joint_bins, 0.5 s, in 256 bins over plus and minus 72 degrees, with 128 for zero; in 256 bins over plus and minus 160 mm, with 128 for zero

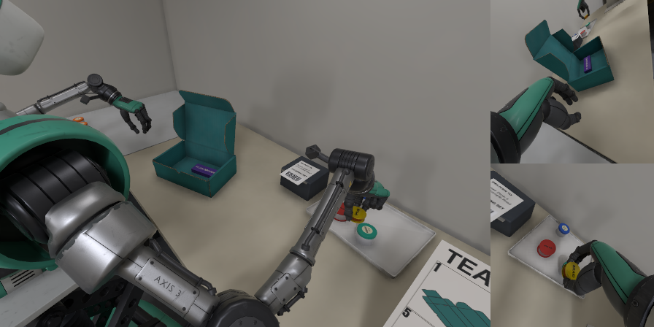R joints 11 55 20 97 44 -76 14, 493 -552 109, -2 -3 -100, 93 -36 0, 30, tips 15 24 124, 24 67 125, 6 71 125, -10 43 56, -22 42 51. L joints 43 58 -27 92 104 -72 -56, 521 258 123, 7 -20 -98, -34 92 -21, 23, tips 15 -28 125, 23 -65 126, 6 -66 126, -10 -40 66, -22 -39 60. Torso joints 221. Base. Camera -36 -558 576, 70 43 -57, 51 -86 -2

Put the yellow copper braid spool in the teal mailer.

130 124 114 157 124 118 142 40 128 128 128 128 128 128 128 128 128 128 128 128 128 128 128 128 128 128 128 128 128 128 61 128 128 128 128 128 128 128 128 128 128 128 128 128 128 128 128 128 128 128
